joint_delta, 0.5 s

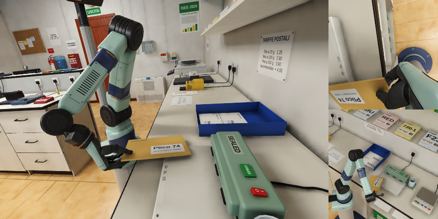R joints 160 -26 105 124 52 85 7, 321 -80 49, 11 94 -31, 19 -33 -93, 0, tips 18 39 123, 19 53 125, 8 53 125, -12 53 120, -27 52 109. Camera 758 -218 372, -76 53 -36, 60 79 -10

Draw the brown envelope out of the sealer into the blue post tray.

R356559445576482533342500t501532483i500483492m497487493r500499500l500499500
